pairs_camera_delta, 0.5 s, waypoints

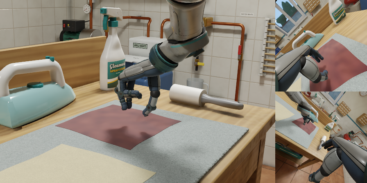R 397 -116 761, -3 96 26, -78 -18 60, 93, tips 15 -10 122, 21 103 119, 4 105 123, -13 105 119, -28 101 98. L -1 38 846, -11 94 31, 81 27 -53, 39, tips 16 -23 121, 23 -77 123, 6 -77 122, -9 -31 76, -18 -32 69. Camera 1197, 2 -96 -26

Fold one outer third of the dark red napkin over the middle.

R: position x=+0 y=+0 z=+0 | L: position x=-4 y=+25 z=+10 rotation rx=-0.1 ry=+0.1 rz=-0.1 grip=+22 thumb thumb_x=+0 thumb_y=+14 thumb_z=+1 index index_x=+1 index_y=-8 index_z=+0 middle middle_x=+0 middle_y=-8 middle_z=+1 ring ring_x=-1 ring_y=+0 ring_z=+2 little little_x=+0 little_y=-1 little_z=+3
